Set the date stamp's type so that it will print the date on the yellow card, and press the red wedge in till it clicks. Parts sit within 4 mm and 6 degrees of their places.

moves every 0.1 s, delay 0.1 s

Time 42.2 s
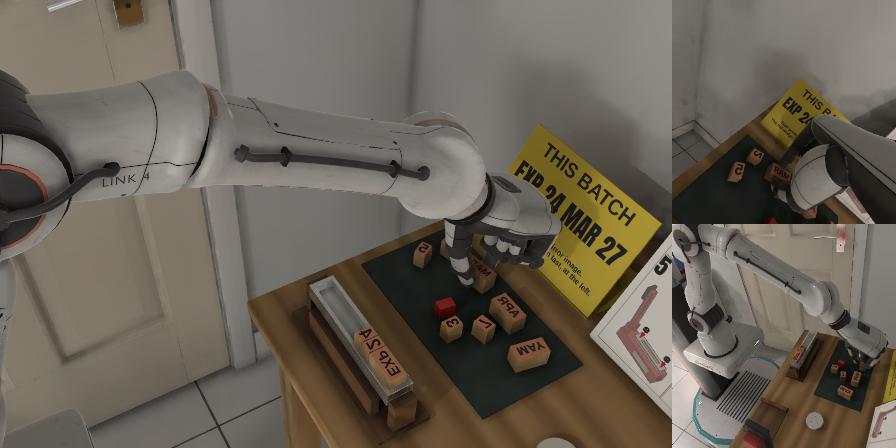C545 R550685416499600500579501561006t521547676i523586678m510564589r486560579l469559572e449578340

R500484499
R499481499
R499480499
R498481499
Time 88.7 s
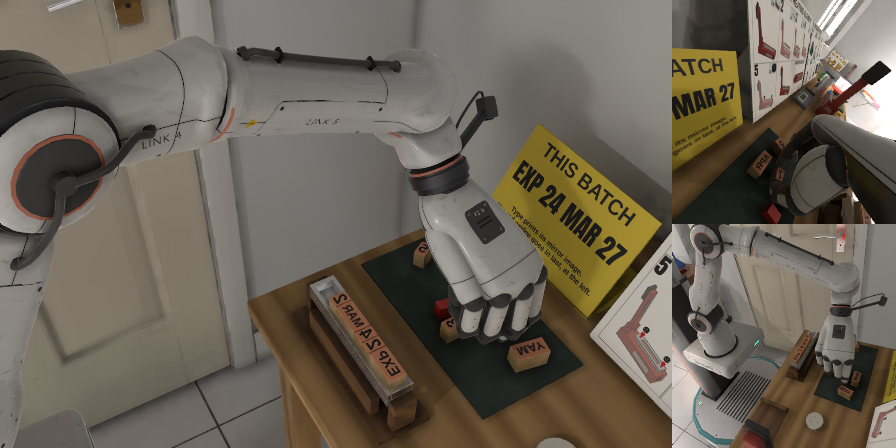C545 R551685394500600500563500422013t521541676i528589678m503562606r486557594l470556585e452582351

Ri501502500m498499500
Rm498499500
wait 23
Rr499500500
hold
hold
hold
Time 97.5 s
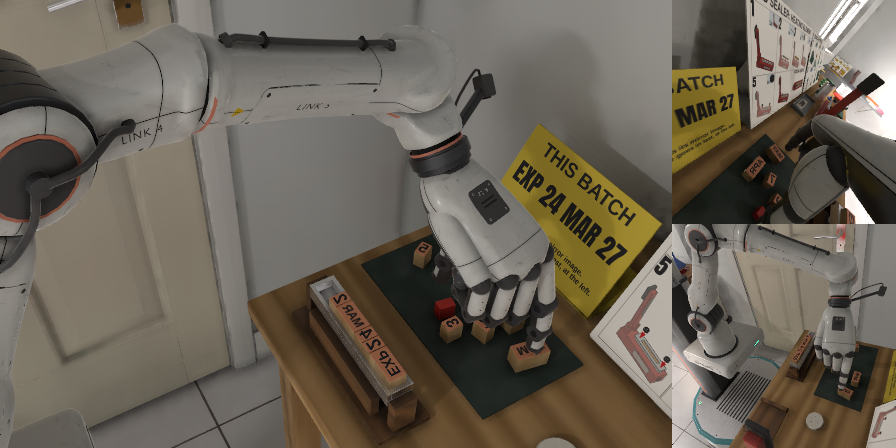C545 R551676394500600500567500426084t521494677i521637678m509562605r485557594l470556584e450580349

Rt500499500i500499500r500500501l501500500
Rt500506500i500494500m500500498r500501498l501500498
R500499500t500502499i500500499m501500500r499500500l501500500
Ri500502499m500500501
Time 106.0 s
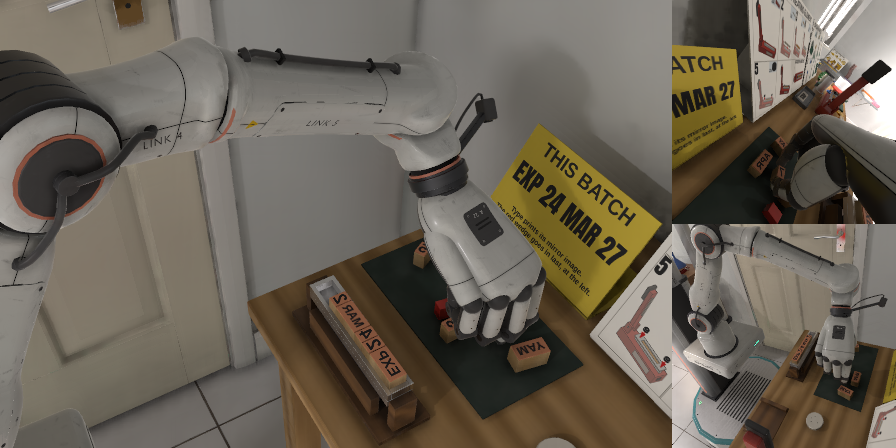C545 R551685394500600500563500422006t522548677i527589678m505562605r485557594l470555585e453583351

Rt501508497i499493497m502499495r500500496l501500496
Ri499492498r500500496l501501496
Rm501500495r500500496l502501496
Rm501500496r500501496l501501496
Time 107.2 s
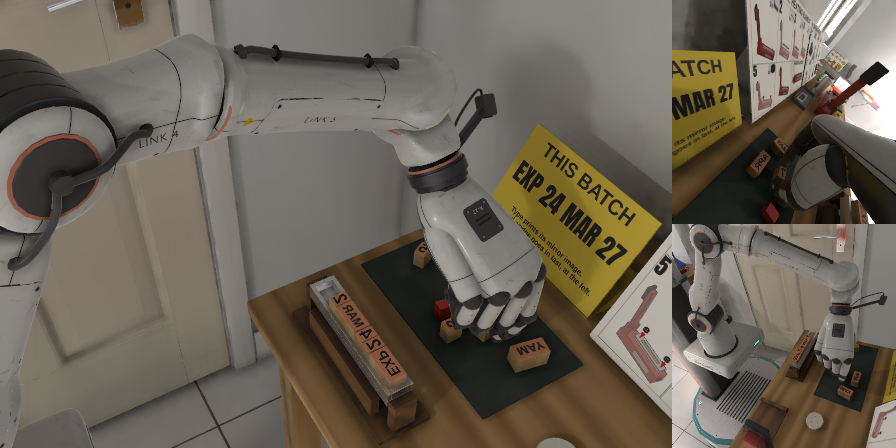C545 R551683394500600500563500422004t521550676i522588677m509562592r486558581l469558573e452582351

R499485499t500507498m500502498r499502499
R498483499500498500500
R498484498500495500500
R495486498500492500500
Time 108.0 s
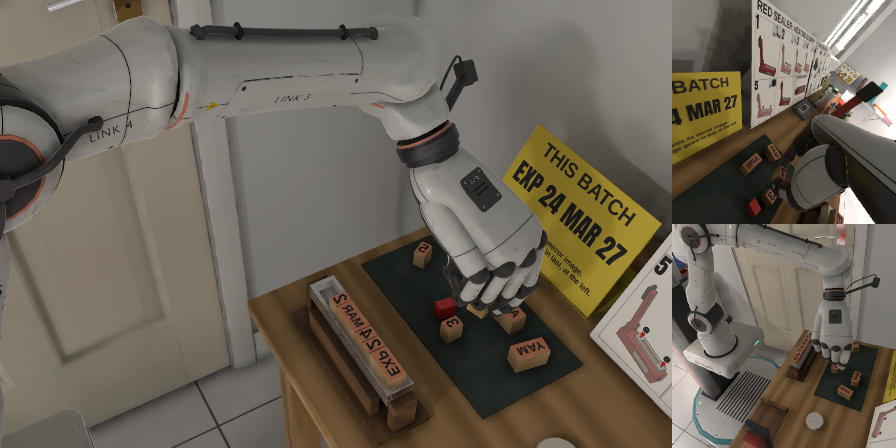C545 R547671394500600500575500434005t520550676i522588677m509564589r485560579l469559572e444577344

R474488501500484500500t499507498
R473488502500484500500
R473490503500484500500
R475493503501484500500
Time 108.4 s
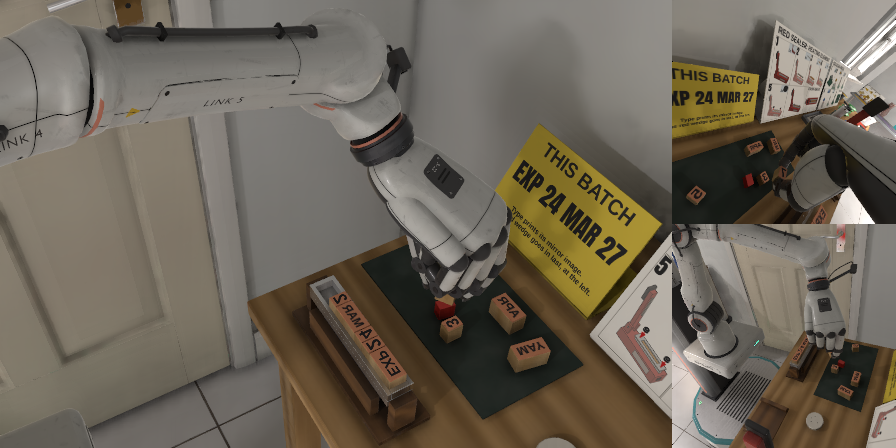C545 R536666395500600500589500454005t519550676i522588677m509564589r485560579l469559572e432573335

R478495501501484501500
R480497500501484501500
R481499500500484500500
R480499501500484500500
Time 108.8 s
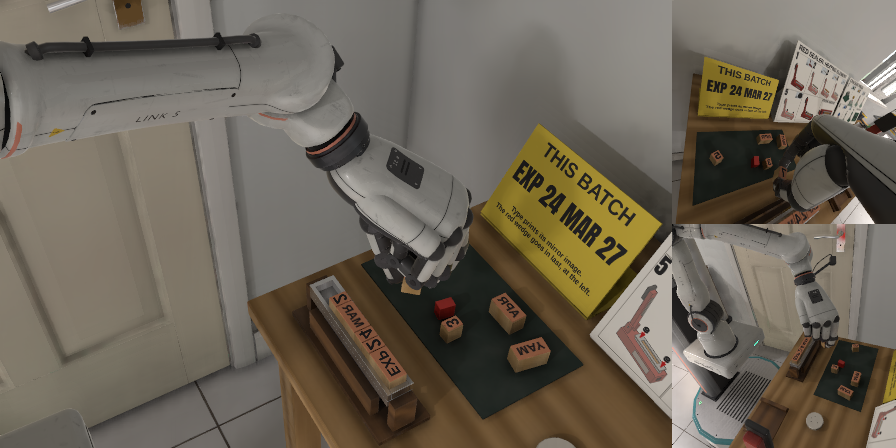C545 R526664396500600500597500478005t518550676i522588677m509564589r485560579l469559572e423571325

R478499502501484501500
R478499502501485501500
R478499502501484500500
R479498502500484500500
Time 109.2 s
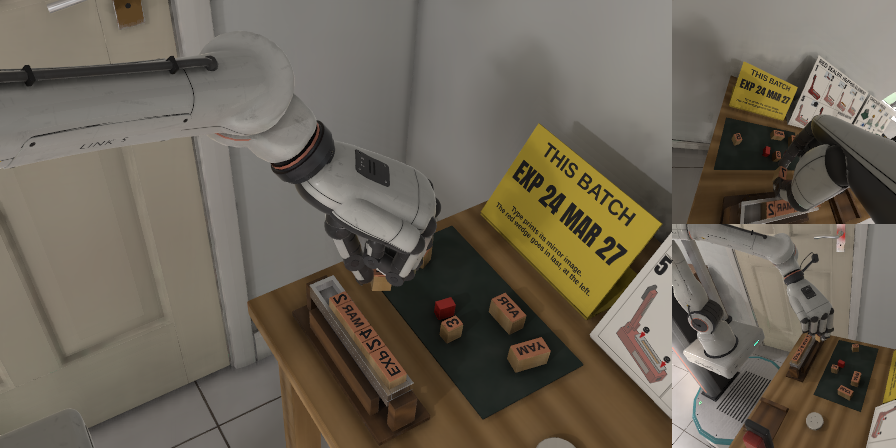C545 R516664397500600500600500502005t518550676i522588677m509564589r485560579l469559572e415571317

R481498501500484501500
R483499501501484501500
R485499500501484501500
R489499499501486501500
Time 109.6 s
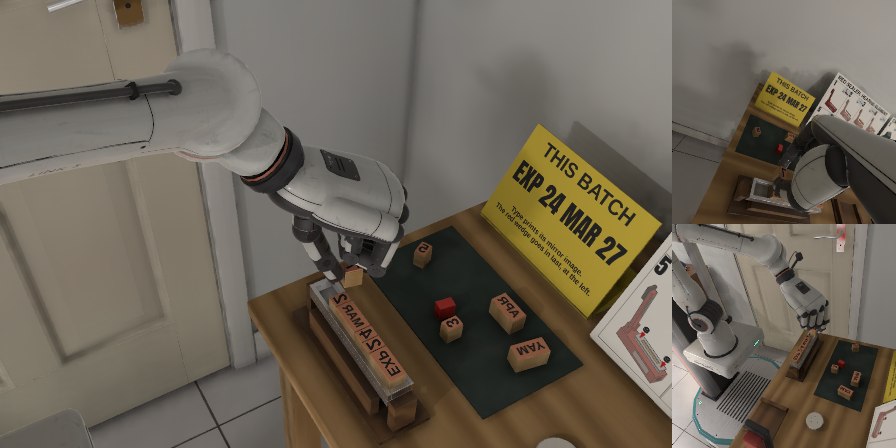C545 R508664398500600499597500523005t518550676i522588677m509564589r485560579l469559572e409572310

R493499499501489501500
R496500499501491501500
R499502498500494500500
R500505497500497500500
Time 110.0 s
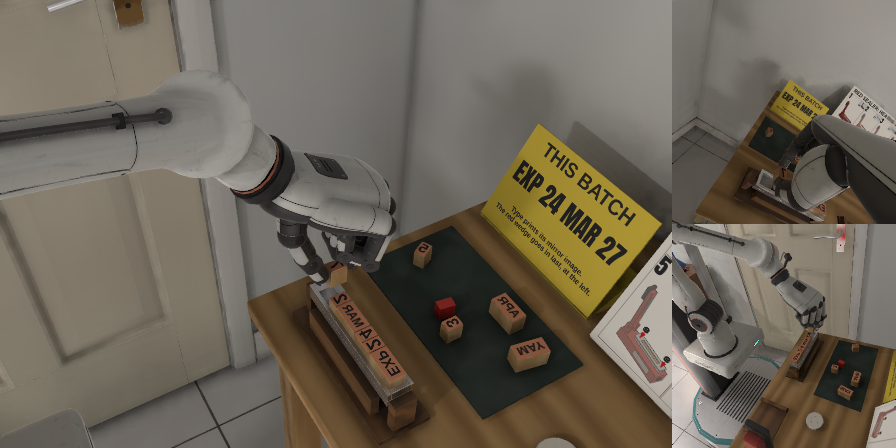C545 R503664398500600500591500542005t518550676i522588677m509564589r485560579l469559572e405573308

R500508497
R500508498
R499507498
R499505498
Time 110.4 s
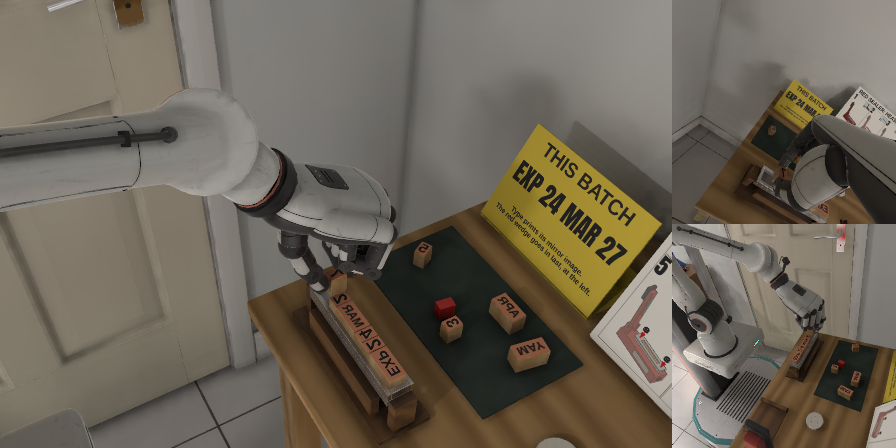C545 R503666397500600500589500546005t518550676i522588677m509564589r485560579l469559572e405573308

R500504499
hold
hold
hold
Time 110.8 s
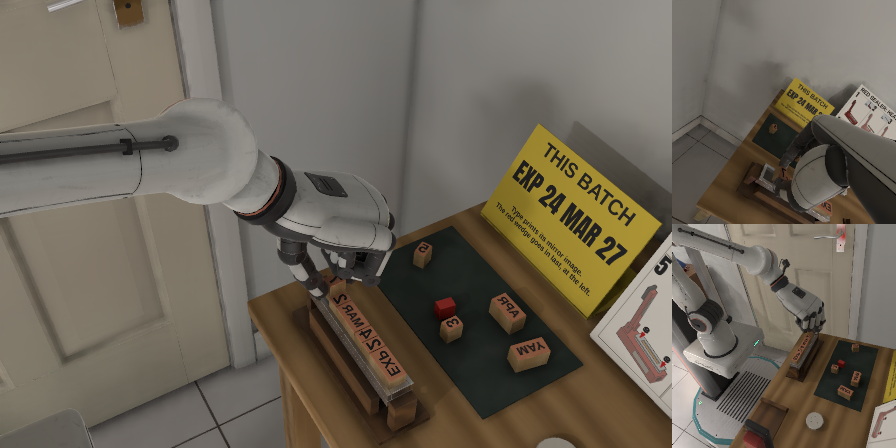C545 R503669397500600500589500546005t518550676i522588677m509564589r485560579l469559572e405573308

R499500499501501499500
R498501499501501498500
R498501499502502498500
R499501500502503498500
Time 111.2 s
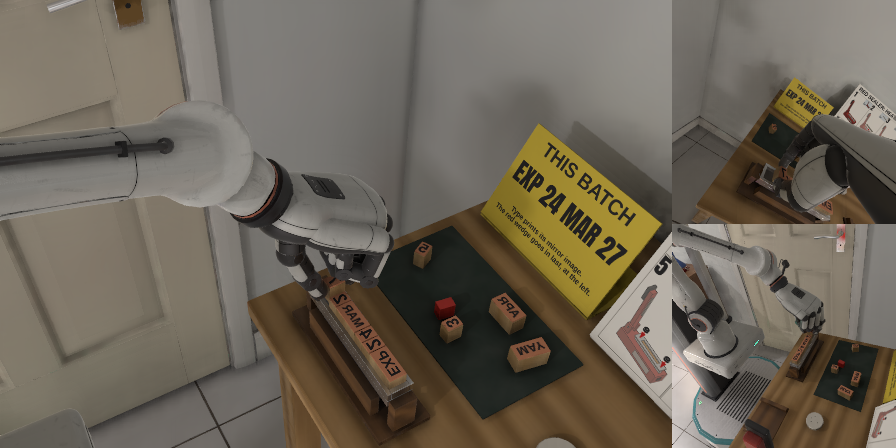C545 R503669397501600501589499545005t518550676i522588677m509564589r485560579l469559572e404573307

R499502499501503497500
R499501499501502497500
hold
hold
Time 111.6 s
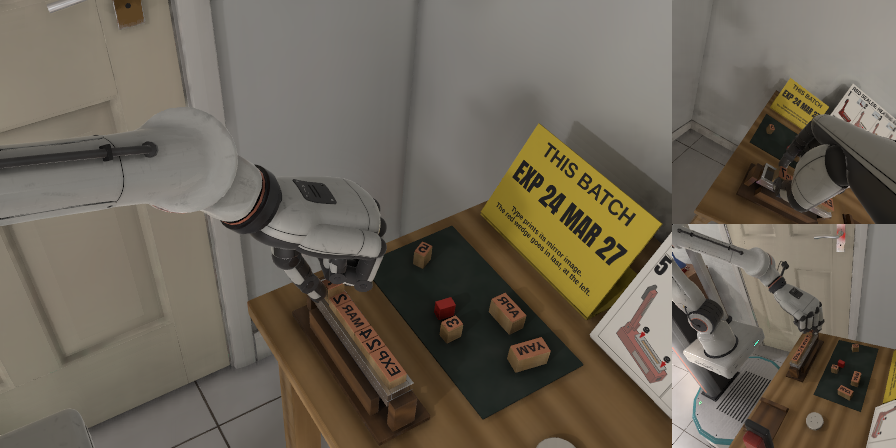C545 R503670397505600503591494541005t518550676i522588677m509564589r485560579l469559572e403574305

hold
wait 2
R501500500
hold
hold
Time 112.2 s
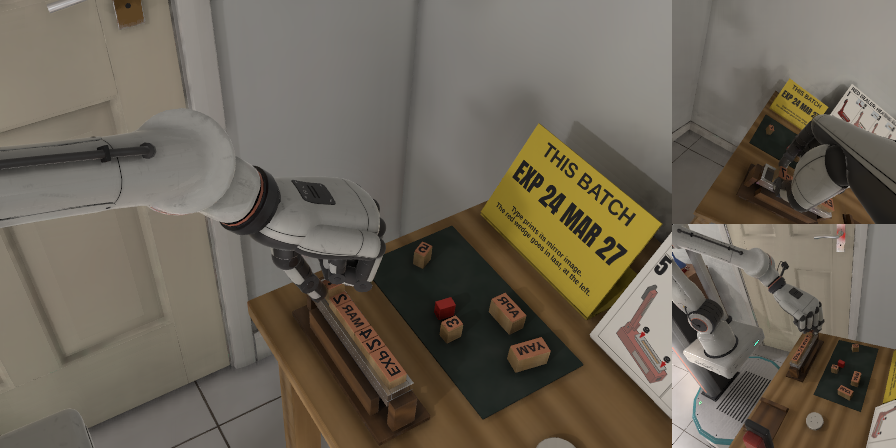C545 R503670397505600503591494541005t518550676i522588677m509564589r485560579l469559572e403574305

hold
R500500499
R501501499
R500501499
R500502499
R500502499
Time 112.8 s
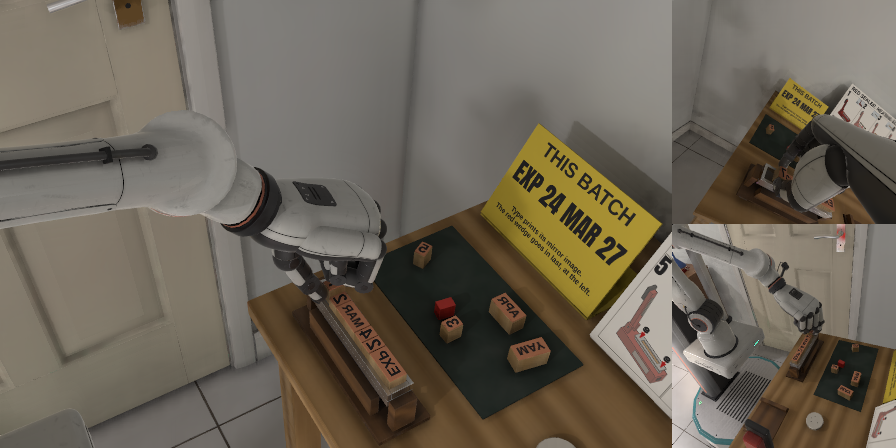C545 R503670397505600503591494541005t518550676i522588677m509564589r485560579l469559572e403574306

hold
R500500499
hold
hold
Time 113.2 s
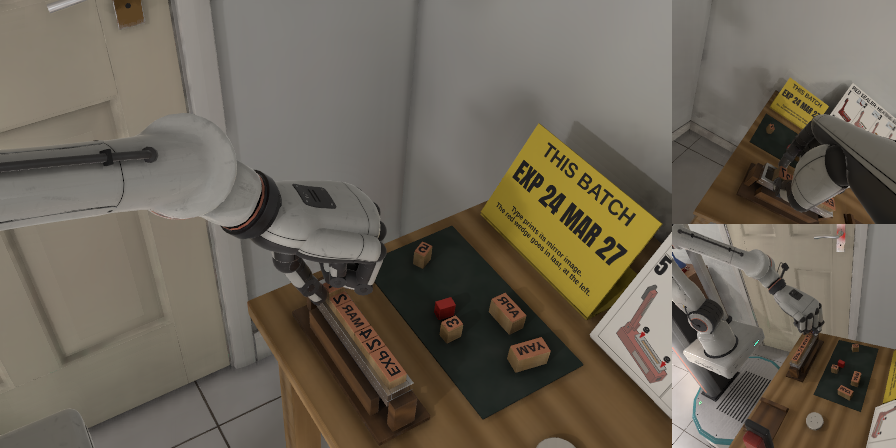C545 R503671397505600503591494541005t518550676i522588677m509564589r485560579l469559572e403574306

R500501499
R500503499
R500504499500501500500
R501504499
hold
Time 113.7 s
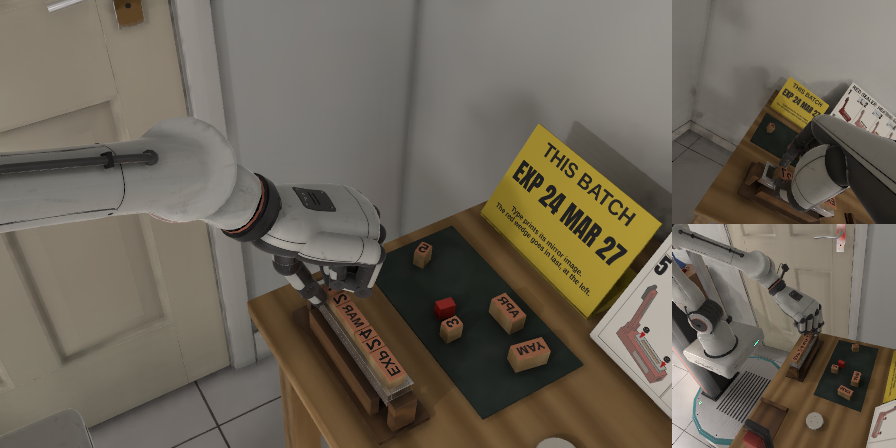C545 R503672397505600503591494541005t518550676i522588677m509564589r485560579l469559572e404574306

R500502499
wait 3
Rt500503499i501496499
Rt500499500i500499500
Ri500501500
Rt500499500i500502500
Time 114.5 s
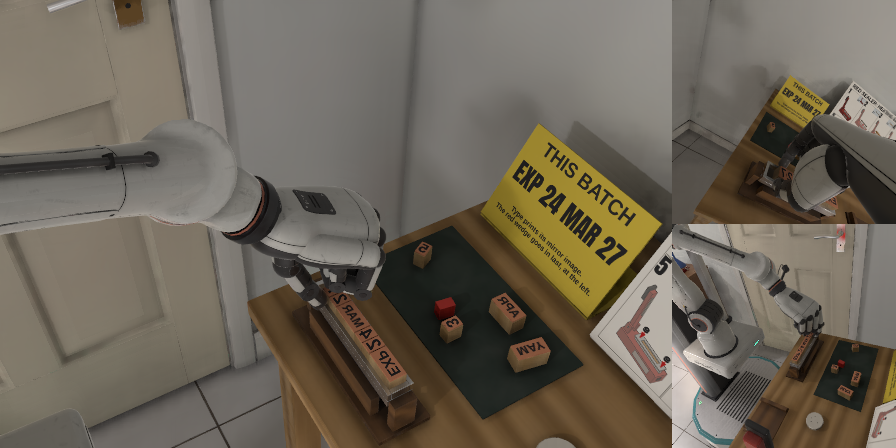C545 R503673397505600503591494540005t518549676i523588677m509564589r485560579l469559572e404574306

Rt500498500i500503500
R501500499t500497500i500503500
Rt500496500
Ri499500500
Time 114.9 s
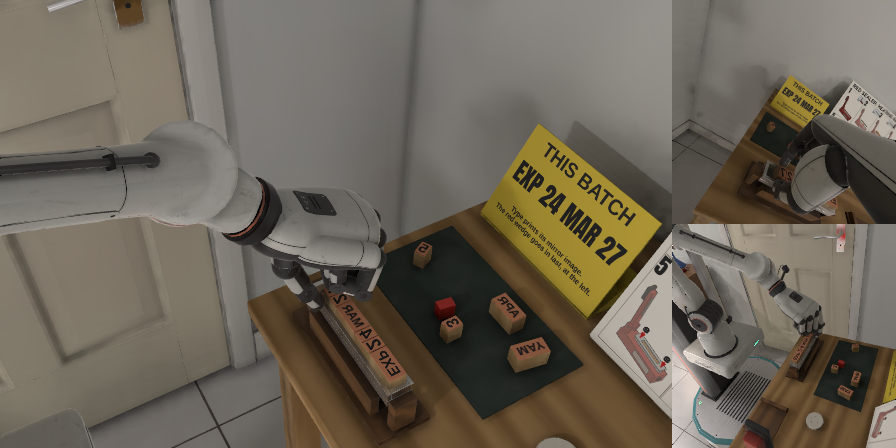C545 R503673396505600503591494540011t518546676i522592677m509564589r485560579l469559572e404574306

Ri500498500
Rt502496500i500499500m500498506r500500504l501498505
Rt503495501i500501501m500498510r501498505l500498505
Ri499502501m500499507r501496506l500498508
Rm500500503r501498507l500499506
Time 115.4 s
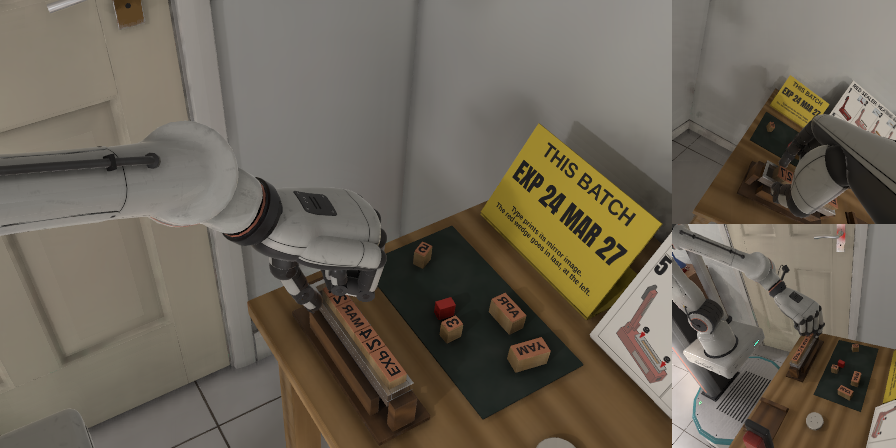C545 R503673396505600503591494540014t520541676i522592677m509562594r486560583l469557576e404574306

Rm500498505r500499506l501500504
Ri500500499m500498506r499500506l501500502
R500498500t501497500i500503500r499500503l501500502
R500494500m500501503r500500503
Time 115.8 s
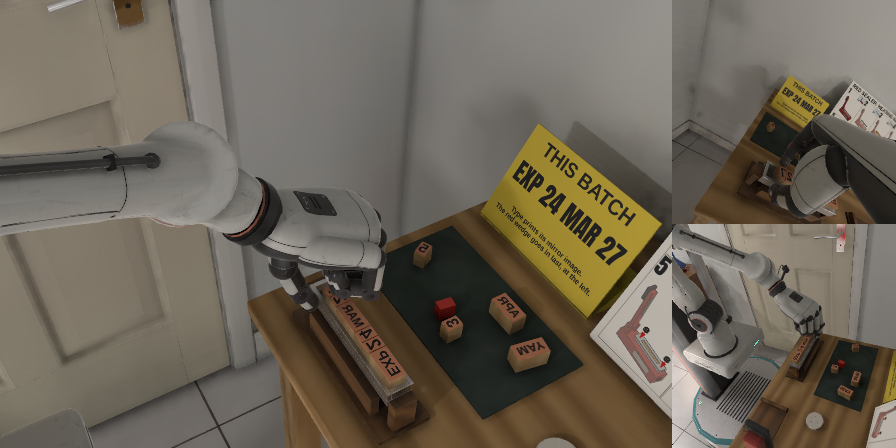C545 R503673396505600503591494540017t521539677i522594678m509560599r487557590l469557581e404574306

R500490500t500495500i499504500m500501502l500499502
R500486500i500503500m500501502r500500501
R500486500t500495500i500504500m499501502l501499501
R500488500500500501500
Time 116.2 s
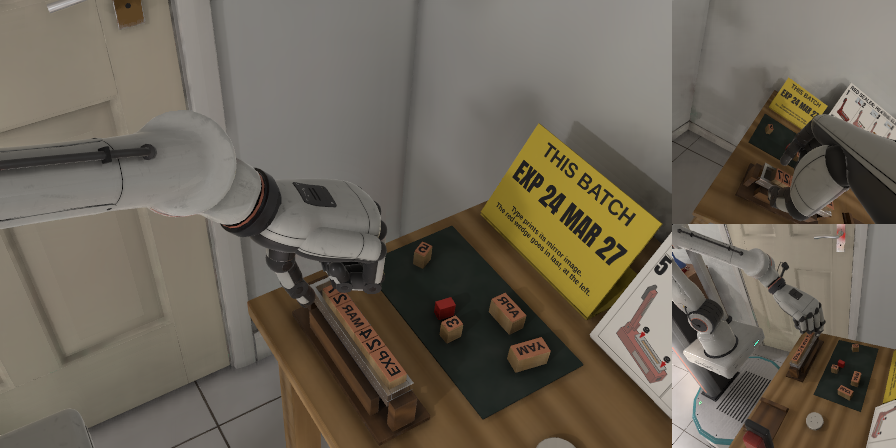C545 R503669396505600503591494540024t521534677i521599678m509561604r486557594l469556584e403574305

R504492500499500502500t500496500i499504500
R511496501t500496500i499504500
R519498503499501501500i500503500
R527499505499501501500i500501500
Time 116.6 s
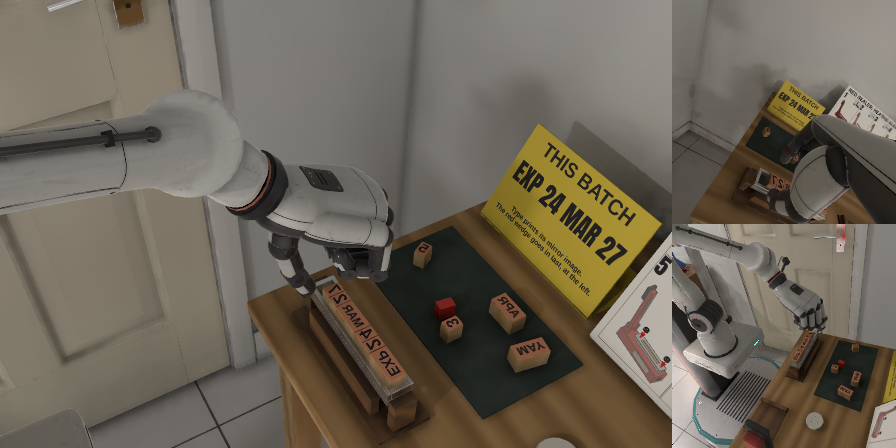C545 R505665397504600502591496540031t521530677i521603678m508561605r486557594l470555584e404574307

R532499505500501501500
R533500505500501501500
R531501504500501501500
R529503503499501501500
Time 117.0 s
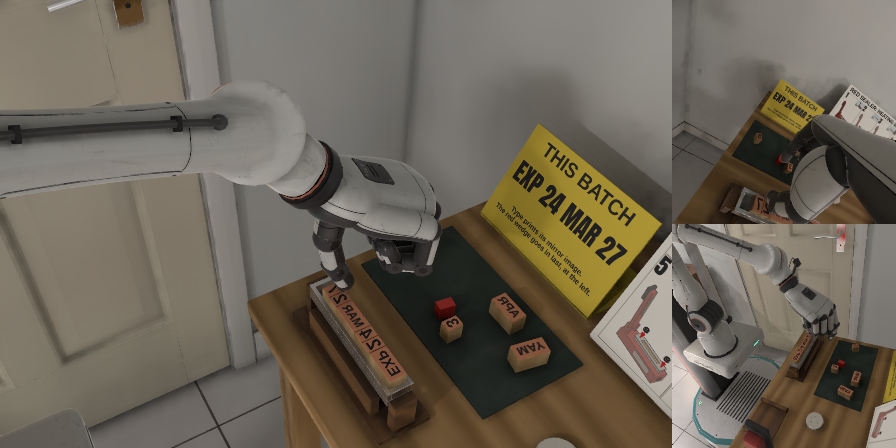C545 R516665399502600501592498539033t521528677i522604678m508561605r486557594l470555584e413571316

R526506502
R526510502500502500500
R522514502
R521516502500501499500
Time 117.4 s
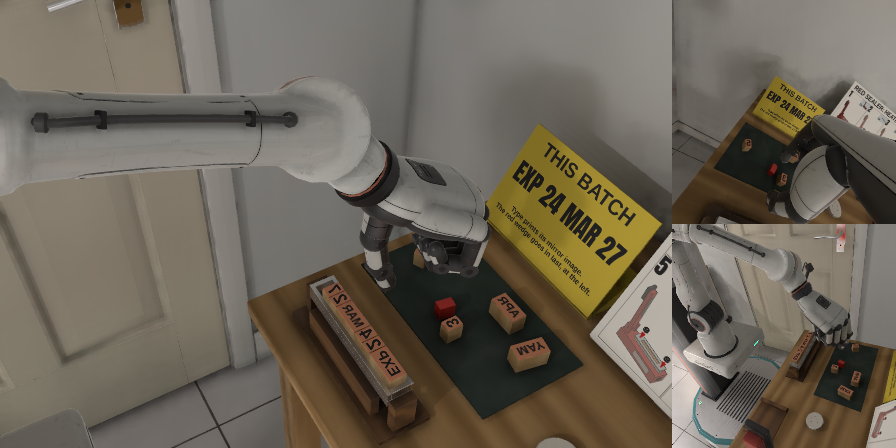C545 R529668401499600500593501538033t521528677i522604678m508561605r486557594l470555584e423571324

R516517501
R511516501
R507514501
R504512501
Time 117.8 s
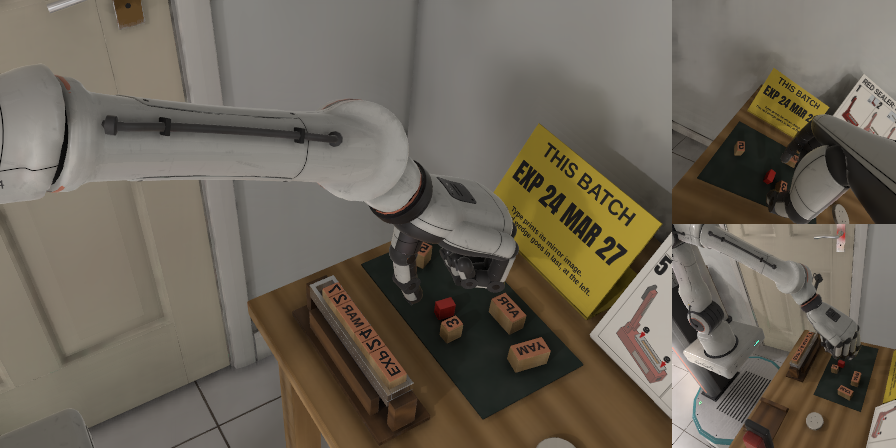C545 R537676402499600499593502537033t521528677i522604678m508561605r486557594l470555584e430572329

R503511501t500503500i500497500
R502511500t500507499i500493499m500500498r500501498l500501498
R501509500t500501500i499499500m500501500r500501500l500500501
R500508500t501503499i500496499m500501500r500500499l500500499
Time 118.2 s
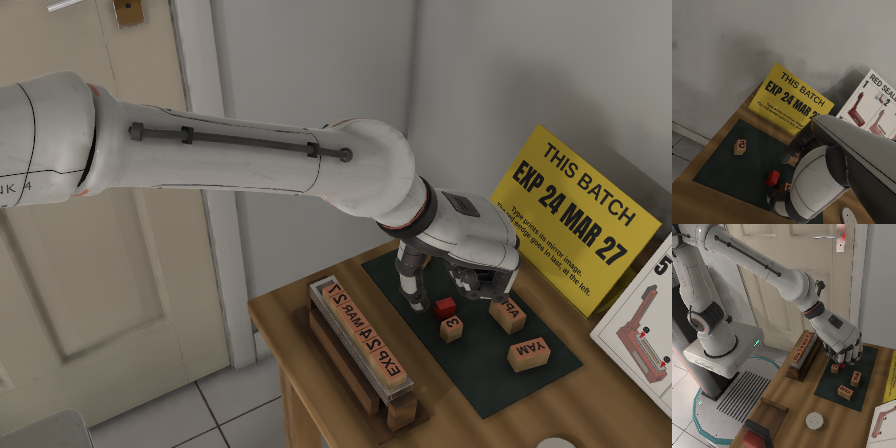C545 R539681402499600500593501537029t521531676i522602678m508561605r486557593l470556584e433572331

R500506499t500500501i499499500m500501502r500500501l500500501
R499506498t501500500i500498500m500500501
R499505498t500503500i500496500m500500499r500500499l500500499
R500504500t500504500i500496500m500500501r500500501l501500500
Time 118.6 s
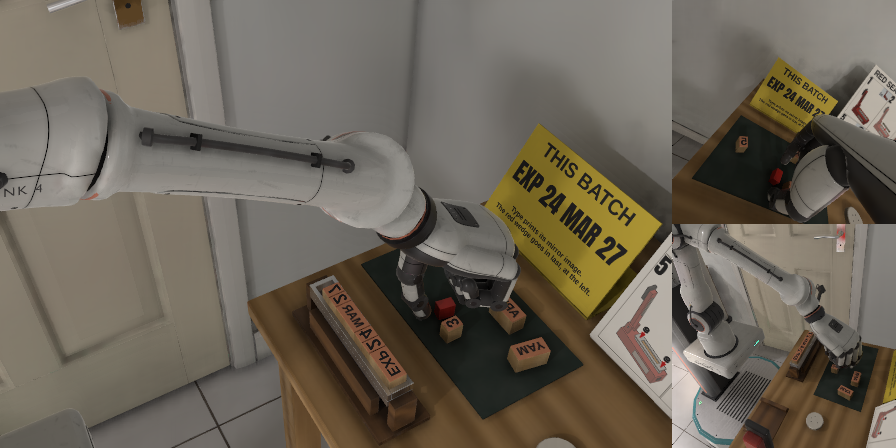C545 R539685402499600500593501537027t521533677i521601678m509562605r486557593l470556584e435573332

R500502500t500502500i500498500m500500501r499500500
Rt500505499i500495499m500500499r500500498l501500499
R499500499t500499500i499500500m500500501r500500501l500500501
Rt500502500i500497500m500501500r501500500l500499500
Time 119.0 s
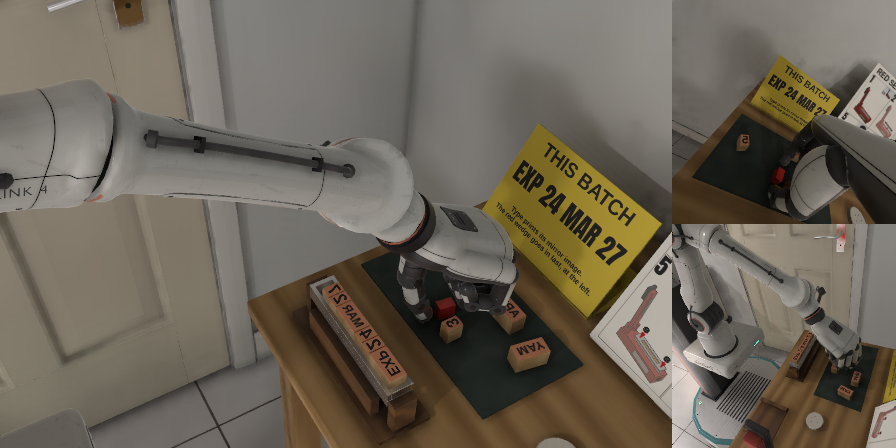C545 R539686402499600500593501537022t522536676i522597678m509561605r486557593l470556584e435573333

Rt500499501i500500501m500501501r500500501l500500501
Rt500503500i500496500
R500500500t500504500i500495500m500500501
R499500501i500494500
Rt500504500i500495500
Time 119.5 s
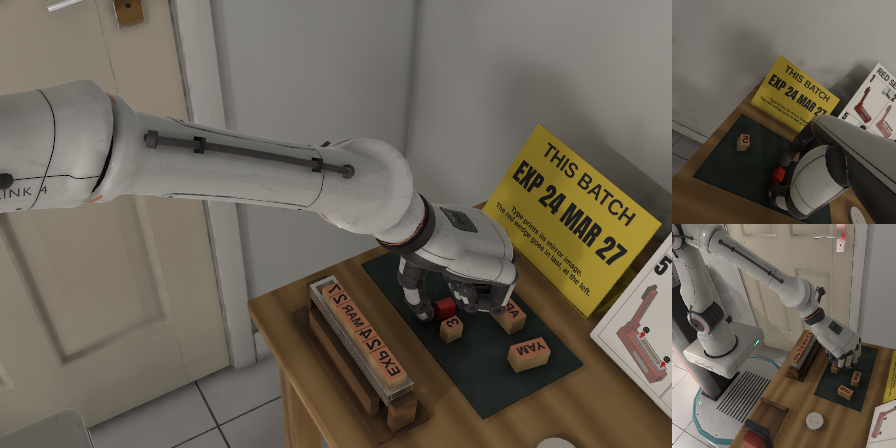C545 R539686402499600500593501537018t522539676i522594678m509562605r486557593l470556584e435573333

Rt499503500i500495500
R500499499t499503500i500494500
Rt499503500i500494500
Rt500503500i500494500
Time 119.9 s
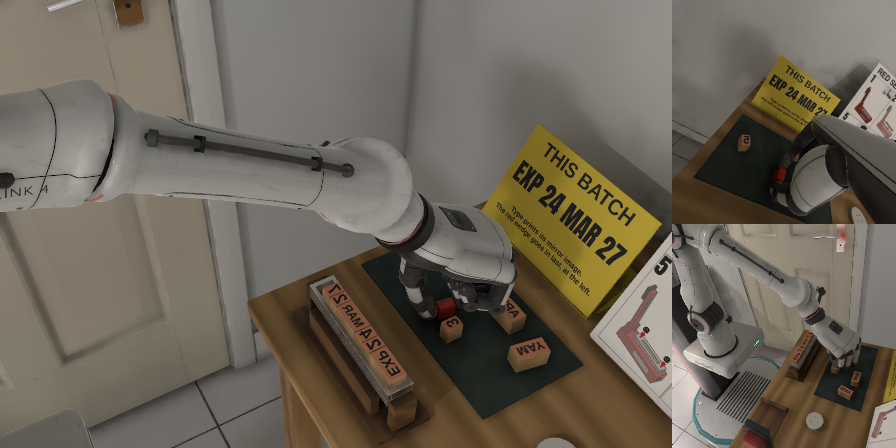C545 R539686403499600500593501537011t521543676i522588678m509562605r486557593l470556584e435573333

Rt501500500i500498499
Rt501503499i501495498m500500499r500500499l500500499
Rt501508498i501492497m500500495r500500496l501500496
Rt501511497i502491497
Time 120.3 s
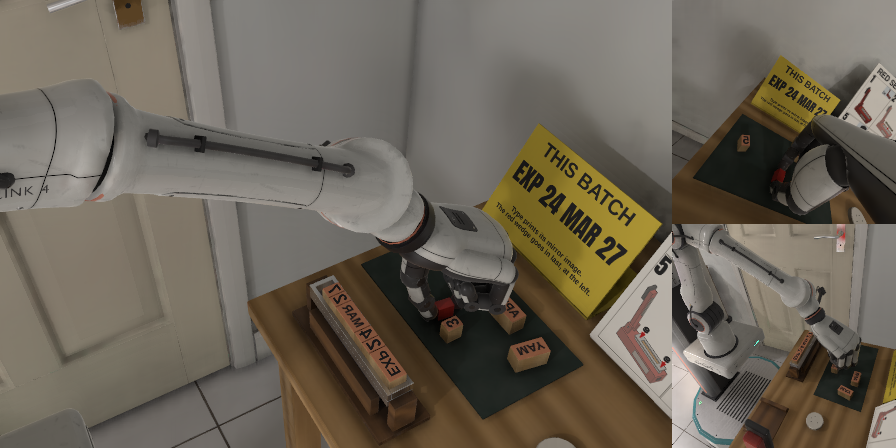C545 R539686403499600500593501537008t521543677i522584678m509562606r486557593l470556584e435573333

Rm500500495r500500496l501501496
Rm500500496r500500496l501501496
Rm500500496r500500496
Rm500500496r500501496l500501497
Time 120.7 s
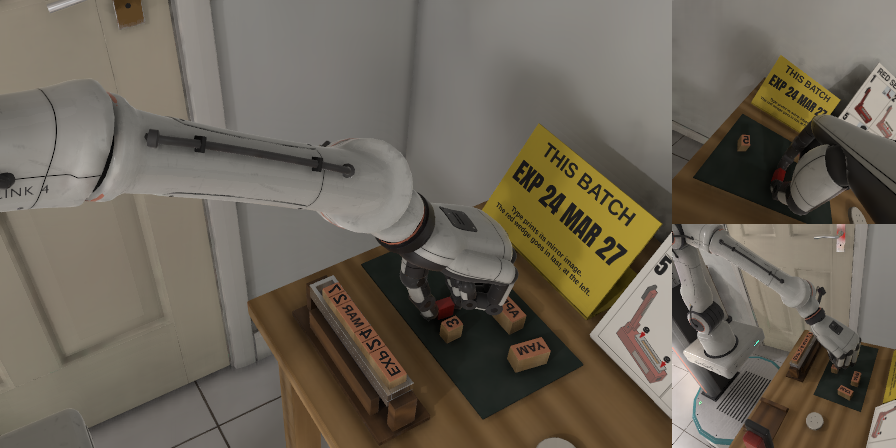C545 R539686403499600500593501537007t522545676i523583678m509562600r486557589l470556580e435573333

Rm500500496r500501496l500501497
R499497499m500500496r499501496l500501497
R499493499m500500496r499501496l500501497
R499488499m500500496r499501497
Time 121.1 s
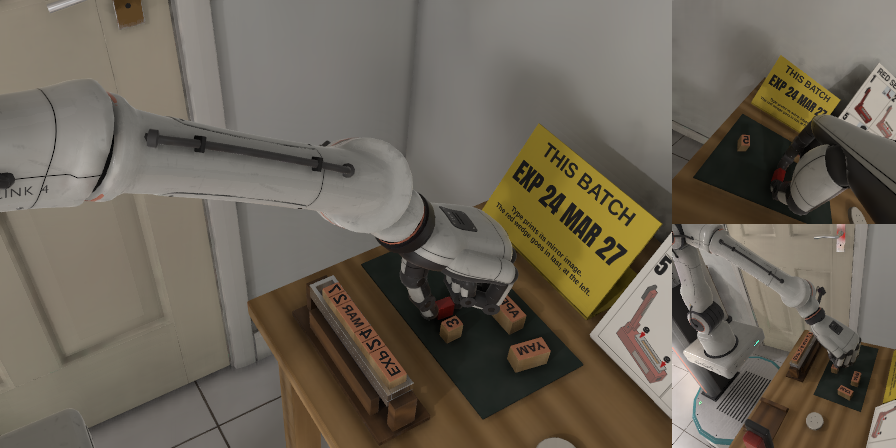C545 R539686403499600500593501537007t522545676i523583678m509563594r486558583l470558575e435573333

R500483499
R500480498m500501497r500502499l500501499
R500479498
R497481498
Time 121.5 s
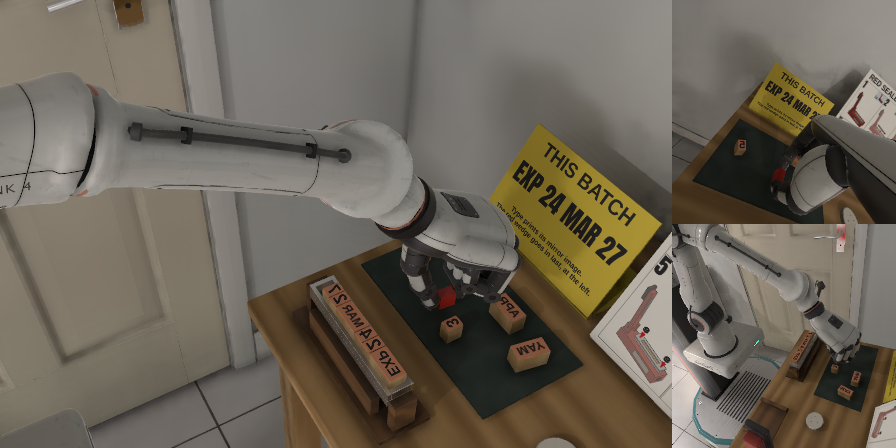C545 R539680402500600500593500537007t522545676i523583678m509563590r486559580l469559573e433572331

R493483499t501509498r499502499
R487485500
R481485500500499500500
R475485500500498500500
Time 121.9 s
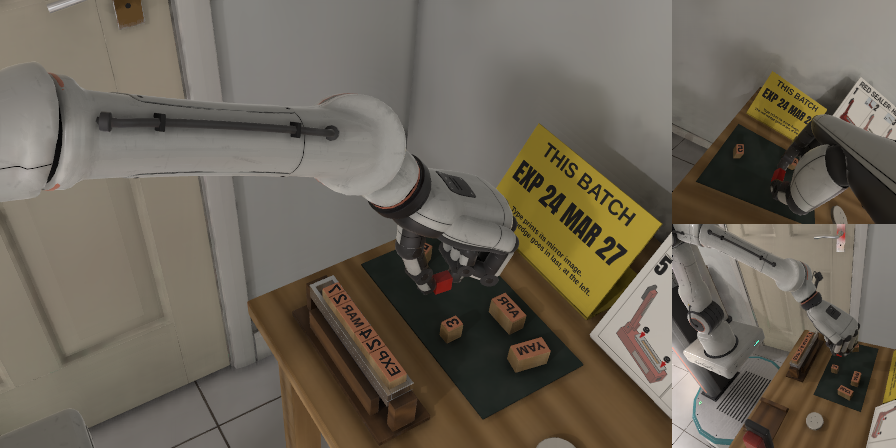C545 R537673402500600500593500537007t522545676i523583678m509564589r486561579l469560572e428571328

R472485500500497500500
R472487500500497501500
R473491500500497501500
R476495500500497501500
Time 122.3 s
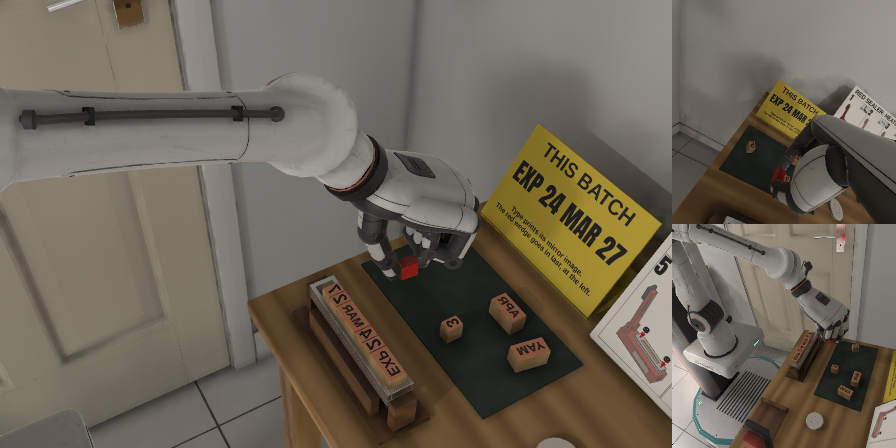C545 R525666402501600500592499540007t522545676i523583678m509564589r485561579l469560572e419571322

R478498500500497501500
R480500499
R480500499500498501500
R481499499500497501500
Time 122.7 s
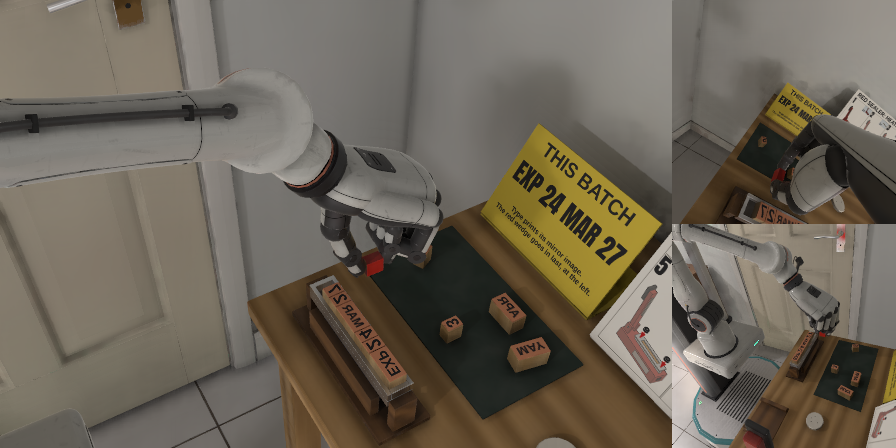C545 R515665402501600500590499543007t522545676i523583678m509564589r485561579l469560572e413571316

R481499499500497501500
R482499499500497501500
R484499499
R487499499500498501500
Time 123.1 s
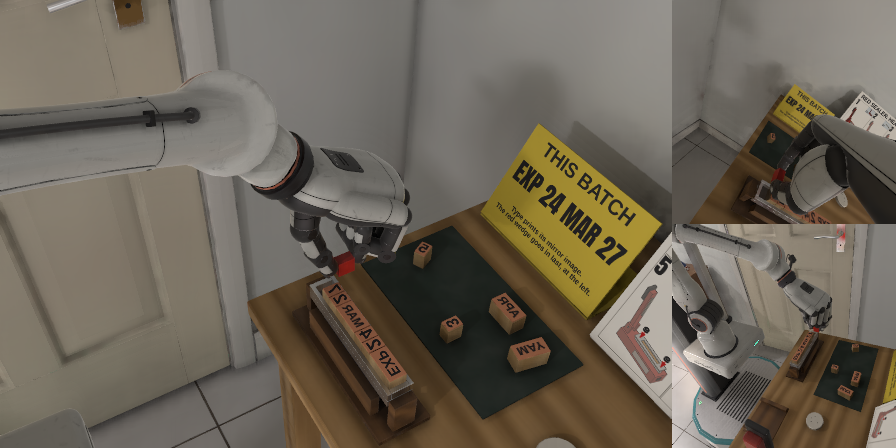C545 R506665402500600500588500547007t522545676i523583678m509564589r485561579l469560572e409572311

R490500498
R494501497
R497503497
R498507497
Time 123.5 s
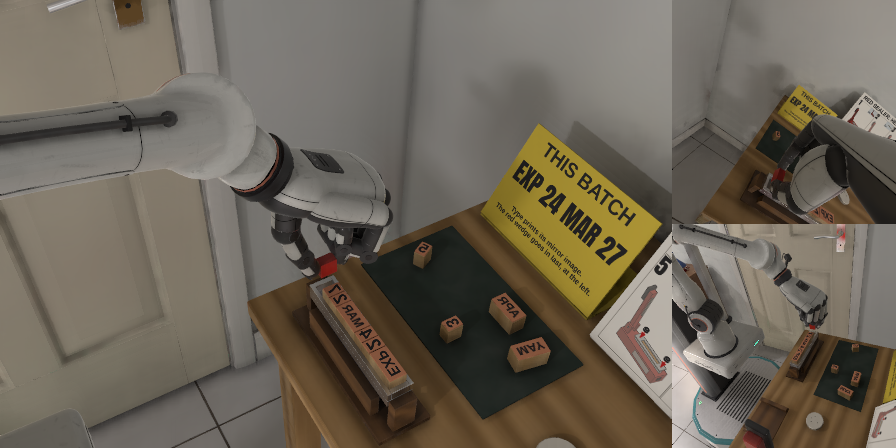C545 R502665402500600500587500549007t522545676i523583678m509564589r485561579l469560572e406573308

R499509496
R499508496
R500506498
R500504499
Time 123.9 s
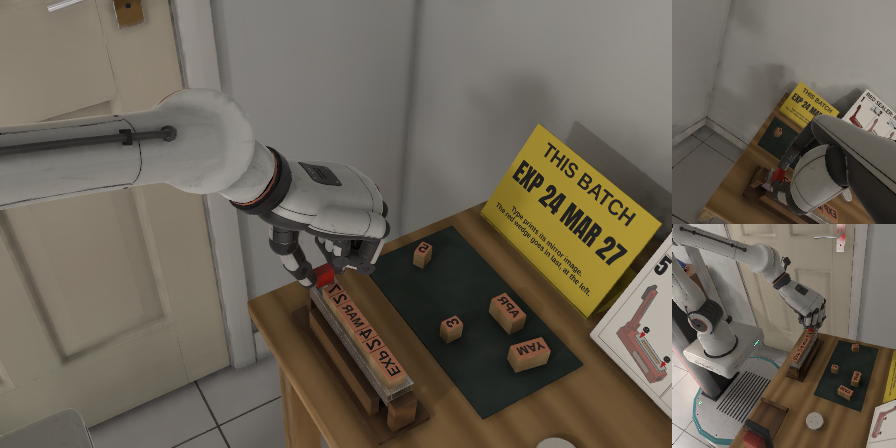C545 R501668400499600500587500549007t522545676i523583678m509564589r485561579l469560572e406573308

R500502499
hold
hold
R501500500
R502500500500501500500
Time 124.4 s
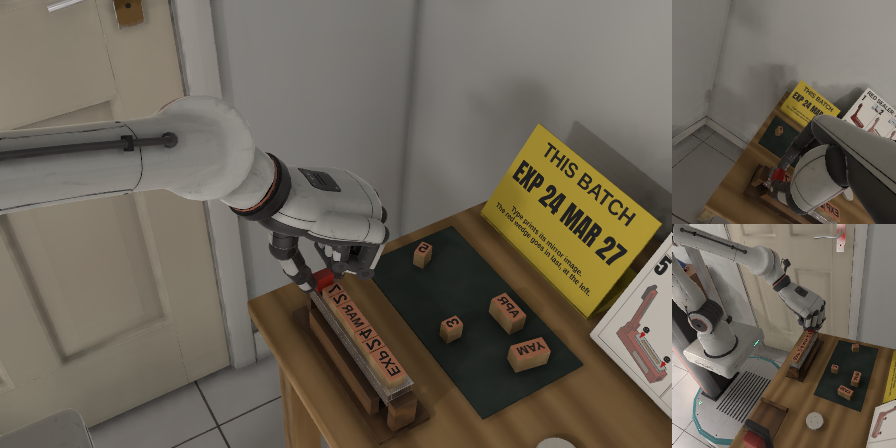C545 R501670400499600500587501549007t522545676i523583678m509564589r485561579l469560572e406573309

R503501499500502500500
R503501499
hold
hold
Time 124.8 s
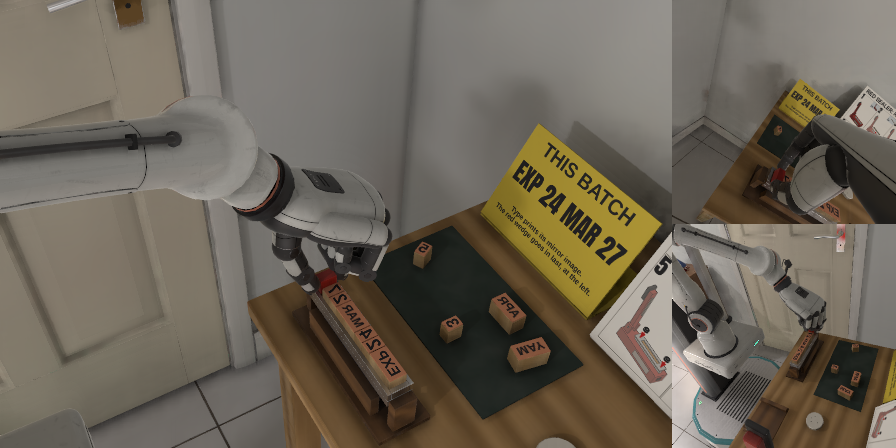C545 R502670400499600500588501547007t522545676i523583678m509564589r485561579l469560572e407573309

hold
R500501500
hold
R499502499
R499502499500501500500t502510498i500492498
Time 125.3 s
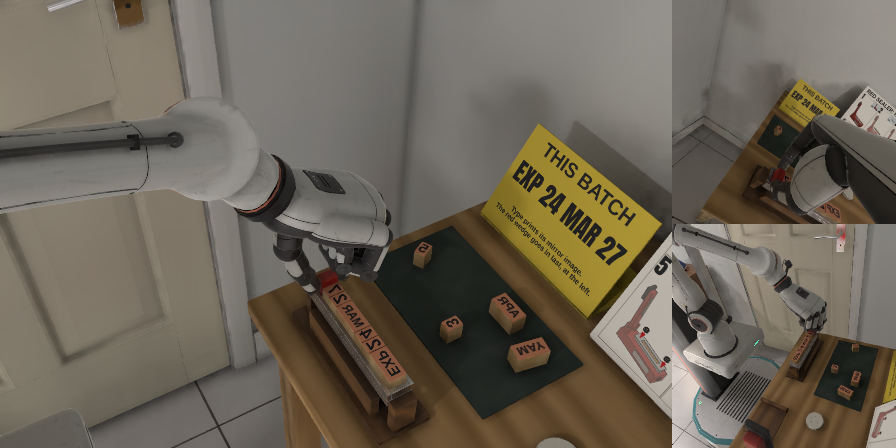C545 R502671400499600500588501547007t522545676i523583678m509564589r485561579l469560572e407573310

R500503499
R501503499
R501502499
R501501500
